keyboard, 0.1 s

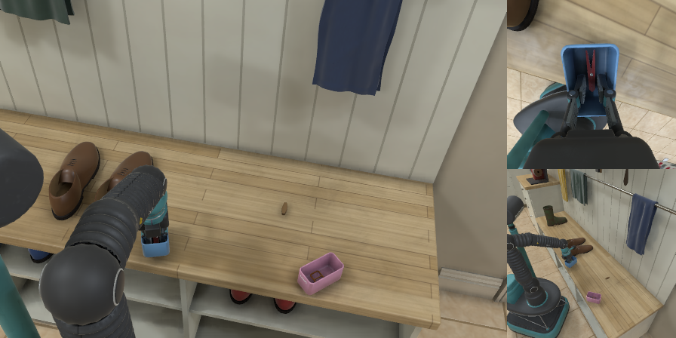R -181 1021 772, -3 98 17, 98 -1 18, 20. Camera 1072, 4 71 70, 100 -5 0

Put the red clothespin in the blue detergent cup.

> r15 w1
